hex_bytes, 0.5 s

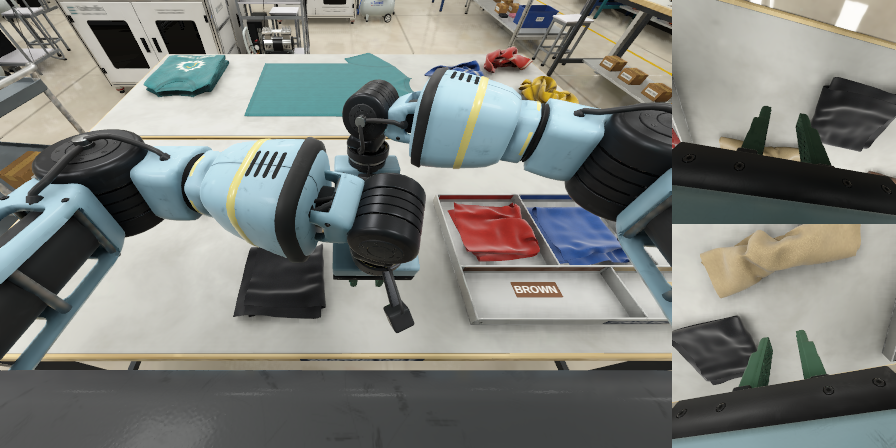R 54 410 349, 0 99 -12, 100 0 0, 31. L 52 410 201, 0 99 17, -100 0 0, 32. Base. Head 0 52. Camera 1361, 0 79 62, 100 0 0

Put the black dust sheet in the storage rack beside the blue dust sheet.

7D04D397C8007F9800ADF898B1C9878118387FFAE8800800800800800
